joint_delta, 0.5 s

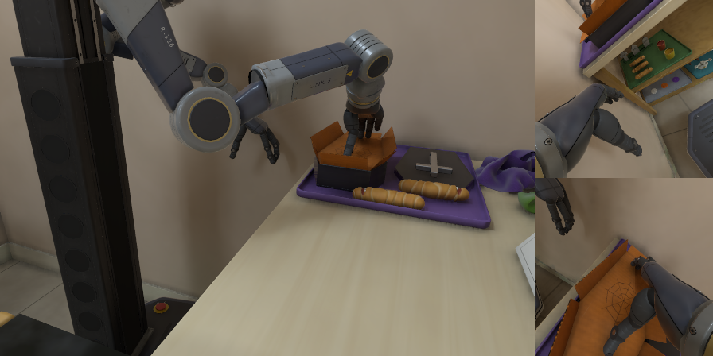R joints -12 34 -24 71 41 -77 -46, 465 100 851, -2 1 -100, 15 99 1, 96, tips 15 -36 107, 21 130 107, 4 130 108, -13 131 105, -31 125 83. L joints 0 -54 19 119 40 -35 -39, 209 260 762, 0 0 -100, -100 9 0, 96, tips 15 12 123, 21 -106 124, 4 -106 125, -13 -107 122, -28 -104 102. Torso joints 609. Base. Camera 423 -705 1102, -16 91 -38, 98 18 2

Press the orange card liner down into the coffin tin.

R501498500496502503493500t500500500i500499500m500500500r500500500l500500500 B500500500
